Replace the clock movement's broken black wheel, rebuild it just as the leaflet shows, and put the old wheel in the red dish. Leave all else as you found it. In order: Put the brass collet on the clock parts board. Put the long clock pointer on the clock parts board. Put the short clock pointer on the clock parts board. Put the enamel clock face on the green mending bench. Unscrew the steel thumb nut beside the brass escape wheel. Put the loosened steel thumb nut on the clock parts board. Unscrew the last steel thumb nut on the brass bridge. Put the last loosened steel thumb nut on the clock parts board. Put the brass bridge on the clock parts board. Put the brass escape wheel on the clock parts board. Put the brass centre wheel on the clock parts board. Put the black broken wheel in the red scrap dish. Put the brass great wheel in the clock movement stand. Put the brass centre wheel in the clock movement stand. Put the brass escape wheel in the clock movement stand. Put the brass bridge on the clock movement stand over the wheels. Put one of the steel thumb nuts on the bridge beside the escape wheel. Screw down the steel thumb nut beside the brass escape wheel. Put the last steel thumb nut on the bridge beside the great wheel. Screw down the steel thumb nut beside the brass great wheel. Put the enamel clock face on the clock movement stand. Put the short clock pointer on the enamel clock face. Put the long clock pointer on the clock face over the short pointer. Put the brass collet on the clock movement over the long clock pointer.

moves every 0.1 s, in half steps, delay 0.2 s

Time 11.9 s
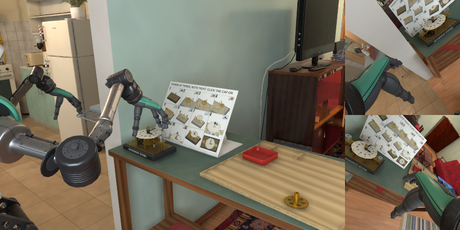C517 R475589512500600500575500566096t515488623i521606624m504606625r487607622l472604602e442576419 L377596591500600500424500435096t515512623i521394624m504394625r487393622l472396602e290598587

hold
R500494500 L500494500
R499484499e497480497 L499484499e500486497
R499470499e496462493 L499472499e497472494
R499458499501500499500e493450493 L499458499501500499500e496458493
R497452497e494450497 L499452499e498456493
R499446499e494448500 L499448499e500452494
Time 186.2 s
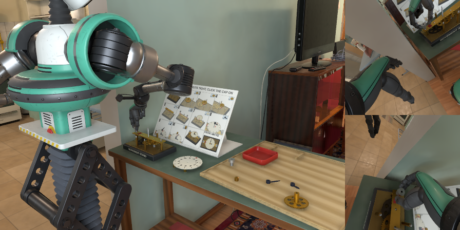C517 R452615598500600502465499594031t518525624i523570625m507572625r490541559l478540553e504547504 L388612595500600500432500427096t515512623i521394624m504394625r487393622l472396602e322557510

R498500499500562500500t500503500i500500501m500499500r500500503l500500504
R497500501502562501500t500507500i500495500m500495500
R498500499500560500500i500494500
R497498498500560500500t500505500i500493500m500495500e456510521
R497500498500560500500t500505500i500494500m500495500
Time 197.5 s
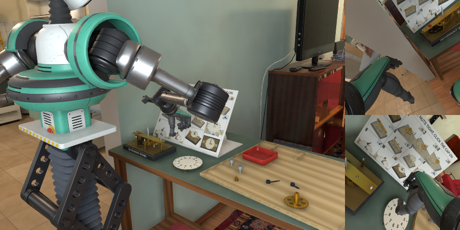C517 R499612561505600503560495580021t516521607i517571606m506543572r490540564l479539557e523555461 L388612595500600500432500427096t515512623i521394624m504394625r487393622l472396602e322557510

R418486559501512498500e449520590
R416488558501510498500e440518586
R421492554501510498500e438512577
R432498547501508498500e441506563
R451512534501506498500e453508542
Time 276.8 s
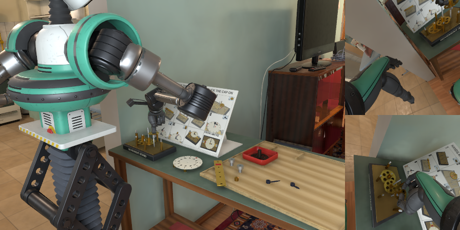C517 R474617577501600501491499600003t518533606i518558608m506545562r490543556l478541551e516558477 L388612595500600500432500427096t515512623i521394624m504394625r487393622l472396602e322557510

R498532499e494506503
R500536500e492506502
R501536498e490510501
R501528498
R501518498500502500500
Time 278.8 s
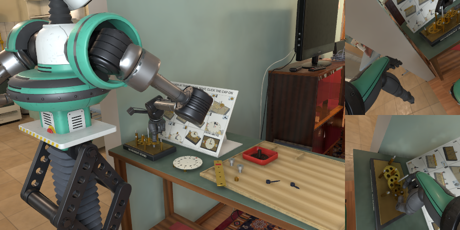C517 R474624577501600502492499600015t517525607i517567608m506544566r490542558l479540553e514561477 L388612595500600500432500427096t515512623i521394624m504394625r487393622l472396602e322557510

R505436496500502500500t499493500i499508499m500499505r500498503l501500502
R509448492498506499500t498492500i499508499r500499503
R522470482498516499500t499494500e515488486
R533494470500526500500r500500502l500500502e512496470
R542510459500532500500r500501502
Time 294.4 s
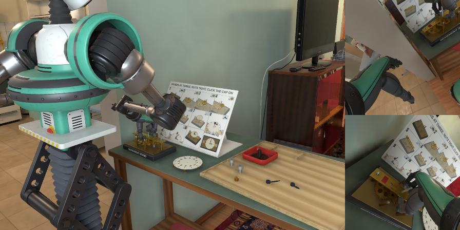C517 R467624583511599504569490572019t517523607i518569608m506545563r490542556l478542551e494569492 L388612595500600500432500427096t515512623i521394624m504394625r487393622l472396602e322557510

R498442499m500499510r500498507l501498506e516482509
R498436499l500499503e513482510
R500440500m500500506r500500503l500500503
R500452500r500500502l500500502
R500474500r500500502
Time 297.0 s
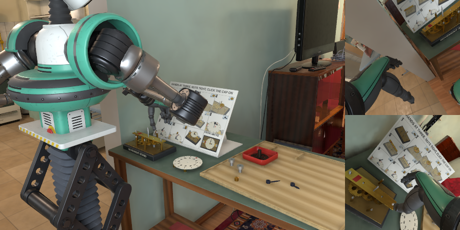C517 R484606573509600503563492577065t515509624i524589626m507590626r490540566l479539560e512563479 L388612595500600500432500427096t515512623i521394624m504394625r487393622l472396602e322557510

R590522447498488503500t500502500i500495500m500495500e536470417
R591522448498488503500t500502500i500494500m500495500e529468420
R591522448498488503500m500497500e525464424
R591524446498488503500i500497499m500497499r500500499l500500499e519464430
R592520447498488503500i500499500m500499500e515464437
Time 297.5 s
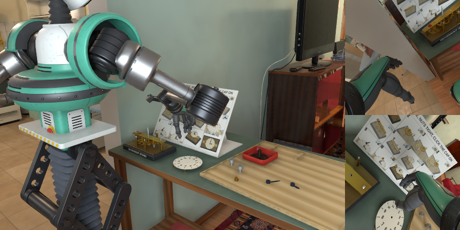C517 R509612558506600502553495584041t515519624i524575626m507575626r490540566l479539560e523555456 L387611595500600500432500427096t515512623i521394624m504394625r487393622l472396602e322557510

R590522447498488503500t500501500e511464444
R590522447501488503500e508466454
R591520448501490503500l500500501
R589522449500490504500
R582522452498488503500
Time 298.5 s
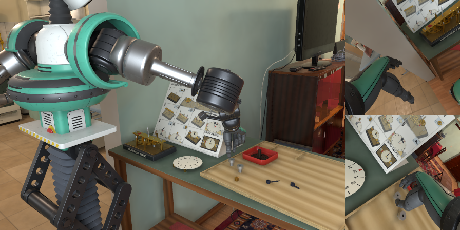C517 R552625533500600501536499593036t515521624i524572626m507573626r490540566l479539560e527541435 L388612595500600500432500427096t515512623i521394624m504394625r487393622l472396602e322557510

hold
R500500500
hold
hold
R500510500
R500522500
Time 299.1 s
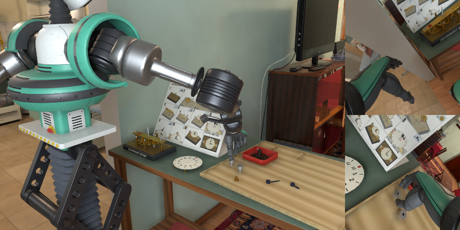C517 R553627533500600501536499593036t515521624i524572626m507573626r490540566l479539560e527542435 L388612595500600500432500427096t515512623i521394624m504394625r487393622l472396602e322557510

R500526500
R500522500t500503500i500496500m500497500
R501514498t500505500i500494500m500494500
R500506500t500505500i500494500
Rt500505500i500494500m500494500
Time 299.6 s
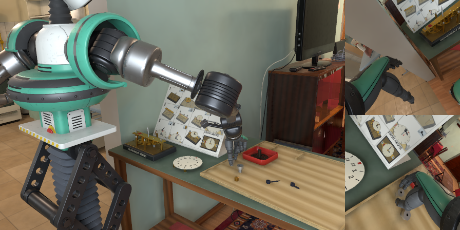C517 R553632533500600501536499593033t515523624i524570626m507571626r490540566l479539560e527544437 L388612595500600500432500427096t515512623i521394624m504394625r487393622l472396602e322557510

Rt500504500i500494500m500494500
Rt500504500i500493500m500494500
Rt500502500i500498500m500494500
Rt500499500i500499499m500494500
Rt500504499i499495499m500498499
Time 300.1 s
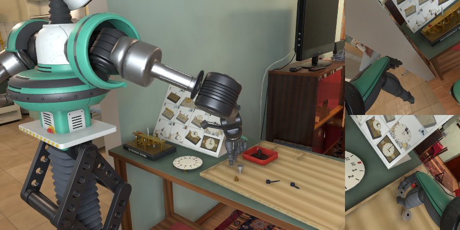C517 R553632533500600501536499593019t515528625i524562626m507562626r490540566l479539560e527544437 L388612595500600500432500427096t515512623i521394624m504394625r487393622l472396602e322557510

Rt501511497i499492498m500497498r500500499l500500498
R500494500t501516496i499491498m499496497r500500497l501500497
R500486500
R500478500m499495498r500500497l501501497
R500478500i498491497m500495498r500500497
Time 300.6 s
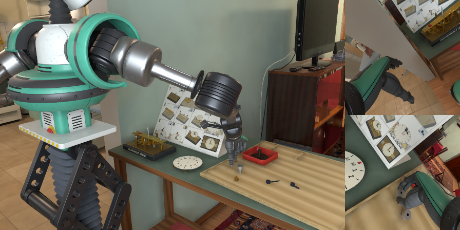C517 R553632533500600501536499593016t514529624i524561626m506559625r490540564l479539558e527544437 L388612595500600500432500427096t515512623i521394624m504394625r487393622l472396602e322557510

R500484500t503513497l500500498
R500490500r499500497l500500498
R500494500
Rt502514496r500501497l500501498
hold
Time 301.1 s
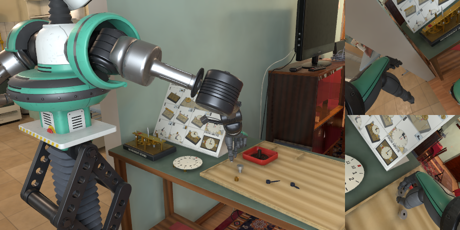C517 R553628533501600501536499593016t515529625i524561626m506559625r490540560l479540554e527542435 L388612595500600500432500427096t515512623i521394624m504394625r487393622l472396602e322557510

hold
Rt502515496r499501499l500501498
Ri498490497r499501499
Rm500495498
Rt503515496r500501499
R496496502
R484486507500496500500
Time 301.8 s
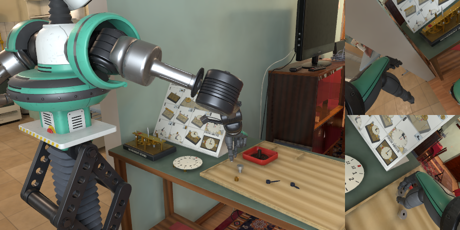C517 R553628533500600501536499593016t514529624i524561626m506559625r490542556l478541551e527542435 L388612595500600500432500427096t515512623i521394624m504394625r487393622l472396602e322557510

R468476516500494500500
R439474530500490500500
R416476542500484500500e505500516
R406476548500482500500
R403476549499484502500t502517495i498489496m500494498
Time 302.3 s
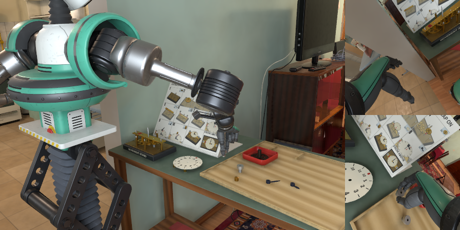C517 R543623538500600501530499595016t515529625i524561626m506559625r490543556l478541551e527542435 L388611595500600500432500427096t515512623i521394624m504394625r487393622l472396602e322557510

R404478547499484502500
R404478547500482500500
R404476547500482500500t503517495
R404476547500484500500
R404476547502484501500e496514555
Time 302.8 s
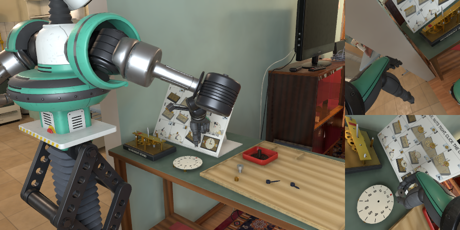C517 R517617551500600501514499599015t514529624i525560626m507559625r490543556l478541551e527546444 L388612595500600500432500427096t515512623i521394624m504394625r487393622l472396602e322557510

R404476547502482501500
R406478548500482500500
R410480545500484500500
R429488536500488500500
R452496523500492500500
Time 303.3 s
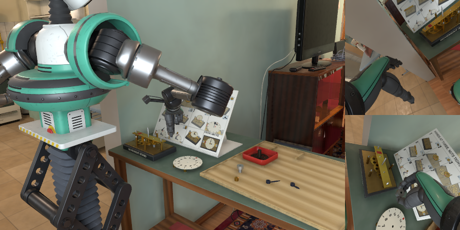C517 R491611563500600501498499600015t515529624i525560626m507559625r490543556l478541551e526550459 L388612595500600500432500427096t515512623i521394624m504394625r487393622l472396602e322557510

R475504511
R492508502
R500506500
hold
hold
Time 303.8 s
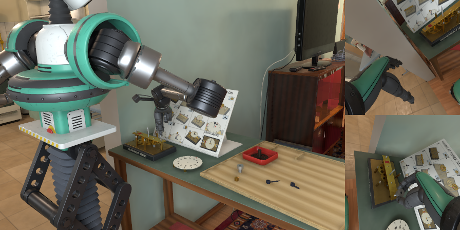C517 R482611568500600501493499600015t515529624i525560626m507559625r490543556l478541551e523553467 L388612595500600500432500427096t515512623i521394624m504394625r487393622l472396602e322557510

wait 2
R500506500500498500500
R500514500501498498500
R500516500t504517495
R500512500
R502510501
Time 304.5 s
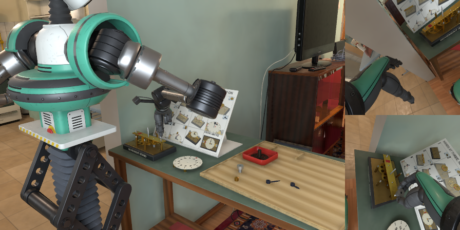C517 R482613568501600501492499600015t515529624i525560626m507559625r490543556l478541551e522554467 L388612595500600500432500427096t515512623i521394624m504394625r487393622l472396602e322557510

R500510500
hold
hold
R500500500
hold
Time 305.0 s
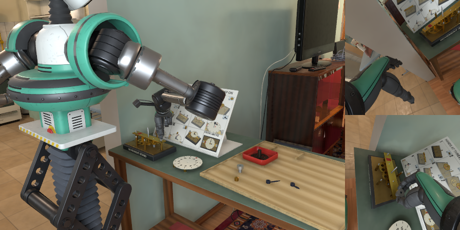C517 R482615568501600501492499600015t516529625i525561626m507559625r490543556l478541551e521555467 L388612595500600500432500427096t515512623i521394624m504394625r487393622l472396602e322557510

R498500499500504500500
R498498499500518500500t503519494i497488496m499494497
R497498498500538500500e486518504
R497498498500564500500t504519494
R497496498500586500500
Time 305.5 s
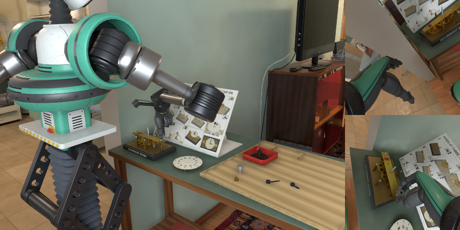C517 R482616568501600501502499600015t515529624i524561626m506559625r490543556l478541551e521556467 L388612595500600500432500427096t515512623i521394624m504394625r487393622l472396602e322557510

R497496498501596498500
R497496498501596498500e443542548
R497494498501578498500
R497494498501552498500t503514497i498490497m500495498
R497494498501526498500t501505499i499497499m500498499
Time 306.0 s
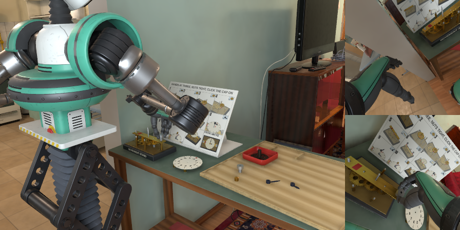C517 R482616567500600501572499569015t514530624i524561626m506560626r490543556l478541551e509567474 L388612595500600500432500427096t515512623i521394624m504394625r487393622l472396602e322557510

R496496500500504500500t500499500i500501500m500501500
R496496500500480500500t500498500
R498496499498460499500t500498500i500501500m500501500
R500498500498430499500t500497500i500501499m500501499e550468464
R500500500497406501500t500494500i499505499m500506499r500499501l500499501
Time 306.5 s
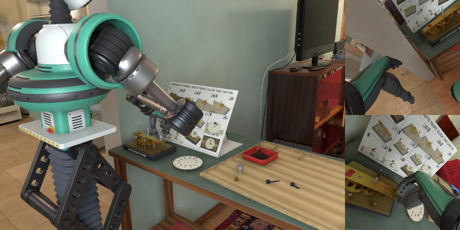C517 R482615567501600501576498565020t514529624i524565627m506562626r490543556l478541551e506569477 L388612595500600500432500427096t515512623i521394624m504394625r487393622l472396602e322557510

R501500498499394502500t501492500i499510499m500511499r500497503l501498503
R501500498499392502500t501496500i500507499m500510499r500498506l501498505e556438470
R503498499499400502500m500504500
R503498499499410502500i500499500r500500503
R504498500498416503500r500500502l500501503
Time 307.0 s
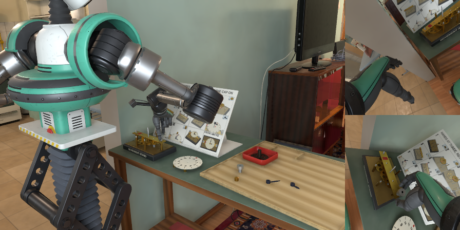C517 R482615567502600500497500600037t515521625i524573625m506573625r490540561l479539555e520557467 L388611595500600500432500427096t515512623i521394624m504394625r487393622l472396602e322557510

R506498501498418503500m500499500r500500502e516452532
R503498502499420502500r500500502l500500503
R503498502499416502500r500500502
R501496503499410502500r500500502
R499496502499402502500
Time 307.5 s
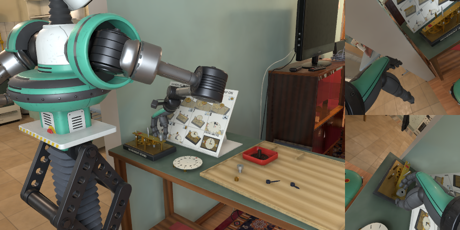C517 R482615567503600501427501569035t515522625i524572626m506572625r490540564l479539559e525545474 L388612595500600500432500427096t515512623i521394624m504394625r487393622l472396602e322557510

R499498502497396501500
R499498502497394501500e446488596
R500498500497392501500
R502498501497392498500
R500498500497392498500
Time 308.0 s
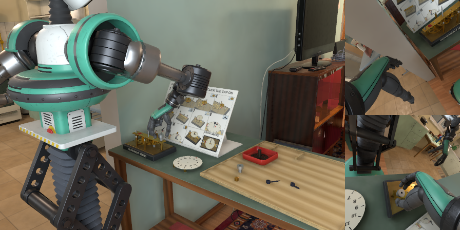C517 R482615567501600502402501481035t515522625i524572626m506572625r490540566l479539559e515546493 L388611595500600500432500427096t515512623i521394624m504394625r487393622l472396602e322557510

R500496500497404498500
R501498498497428498500
R501498498498456496500e469486526
hold
R503500499499496497500
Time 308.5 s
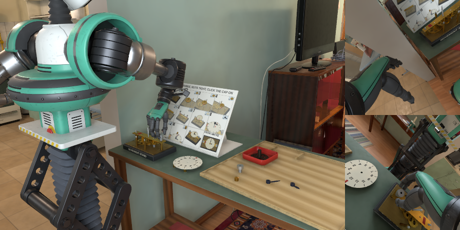C517 R482615567500600502448501415035t515522625i524572626m506572625r490540566l479539559e498542511 L387612595500600500432500427096t515512623i521394624m504394625r487393622l472396602e322557510

hold
hold
R502500501t500505500i500495500m500495500
hold
R502502501t500505500i500494500m500495500
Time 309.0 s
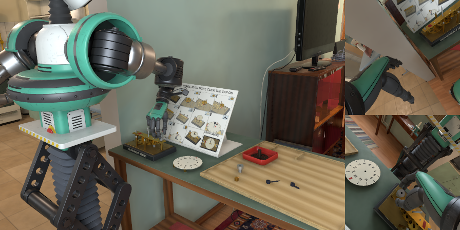C517 R482615567501600501452502413035t515522625i524572626m506572625r490540566l479539559e496541513 L388612595500600500432500427096t515512623i521394624m504394625r487393622l472396602e322557510

R502502501500504500500t500505500i500494500m500495500
R500500500500520500500t500505500i500494500m500495500
R500498500500542500500t500505500i500494500m501500500
R501500498502572501500t500504500i500499500m500501500
R501502498503596502500t500503499i500497499m500496499e576516435
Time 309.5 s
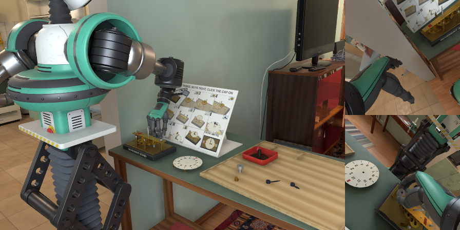C517 R482615567502600501442502418019t515530625i524563626m506566626r490540566l479539559e496541512 L387612595500600500432500427096t515512623i521394624m504394625r487393622l472396602e322557510

R500502500502606501500t501509497i499494498m499492498r500500498l500500499
R498500499502608501500t502514495i498491497m499489496r500500497l501500497
R500500500503608502500t502516495i498490497r500500497e568514401
R500500500503606502500r500500497l501501497
R500500500503602499500r500500497
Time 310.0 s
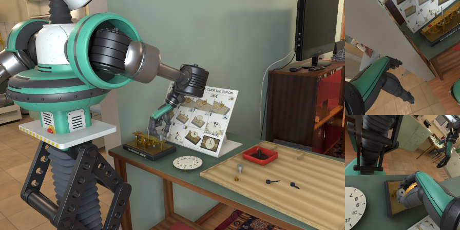C517 R482615567502600500400502496016t515532624i524561626m506565625r490540564l479539557e514546495 L388611595500600500432500427096t515512623i521394624m504394625r487393622l472396602e322557510

R502500501503598499500r500500497l500500498e537486431
R500502500503592499500r500500497l500500498e525490443
R500502500502588501500e506524446
R498502499502588501500r500501498l500501498e483564444
R498502499503592499500e461588451
